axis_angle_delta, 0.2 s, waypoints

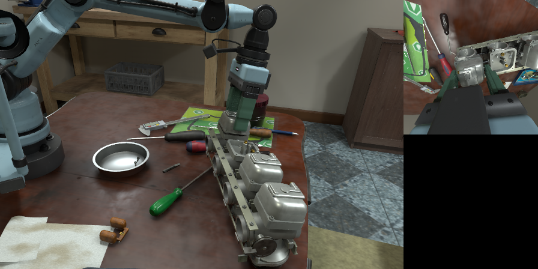R 412 -264 135, -23 -2 -97, -34 -93 10, 63. Camera 26 -741 424, 47 74 -48, 85 -52 3

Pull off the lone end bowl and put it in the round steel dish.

position: 0.0 0.0 0.1; rotation: -0.85 0.47 0.22 0.3; gripper: 5.2
